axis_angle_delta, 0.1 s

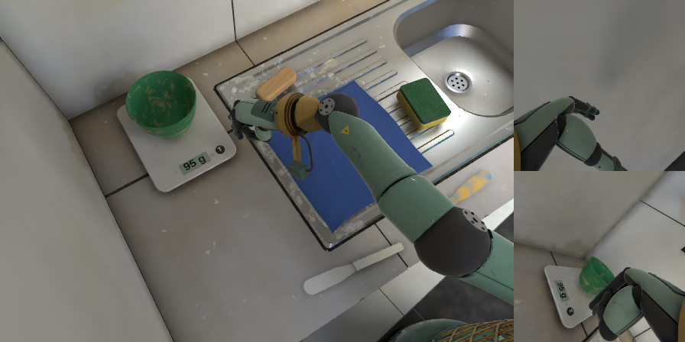R 290 -672 913, 20 -22 -95, 47 -83 29, 0, tips 18 37 67, 15 39 104, 5 36 62. L 438 -48 1078, 0 0 -100, -100 0 0, 81, tips 13 10 103, 18 -89 104, 3 -89 105. Camera 436 -352 1519, -20 -37 -91, -86 52 -2

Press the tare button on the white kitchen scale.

right position: 1.0 -1.8 -1.5; rotation: -0.21 -0.29 -0.93 4.8; thumb: 0.0 0.0 0.0; index: 0.0 0.0 0.0; middle: 0.0 0.0 0.0
left position: 0.0 0.0 0.0; rotation: -0.79 -0.61 0.07 0.1
